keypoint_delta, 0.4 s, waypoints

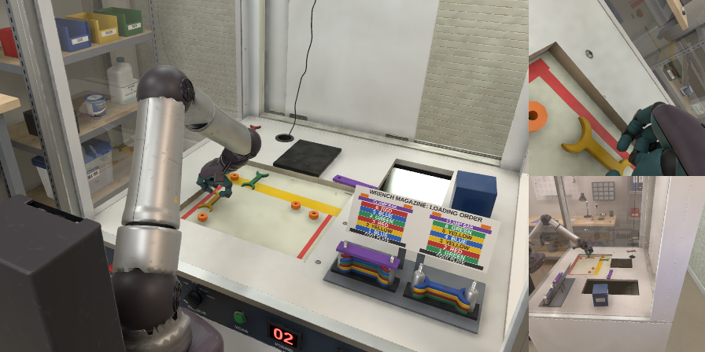R -129 689 1122, 10 97 24, -90 -1 43, 12, tips 18 28 106, 17 66 109, 7 44 74, -10 40 66, -22 39 59. Base. Camera 693, 0 49 87, 100 -1 0

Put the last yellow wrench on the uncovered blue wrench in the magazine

R492530501500500500492499504t500500500i500500499m500500499r500500500l500500500 B500500500
